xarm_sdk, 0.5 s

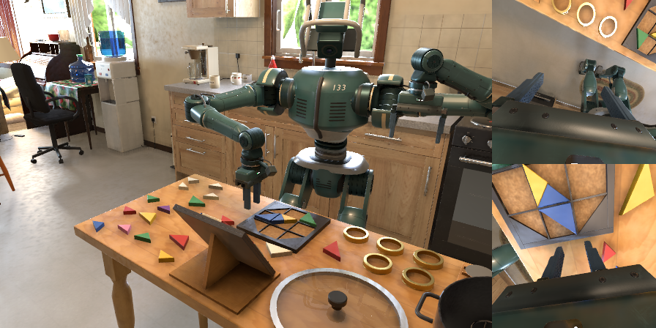R 438 -106 57, 0 0 -100, 99 -15 0, 40. L 255 318 282, 0 0 -100, 0 -100 0, 110. Base. Camera 1368 364 590, -82 -44 -36, -46 89 -1
right.set_servo_cartesian([438.3, -106.5, 57.2, 180.0, -0.1, 81.6])
right.set_gripper_position(311)
left.set_servo_cartesian([254.5, 318.4, 282.2, 179.9, -0.1, 0.0])
left.set_gripper_position(850)
base.move(0.0, 0.0, 0.0)

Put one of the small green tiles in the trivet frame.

right.set_servo_cartesian([454.5, -213.1, 57.4, 180.0, -0.1, 83.1])
left.set_servo_cartesian([254.6, 318.4, 282.2, 180.0, 0.0, 0.1])
base.move(-0.1, -0.1, 0.0)
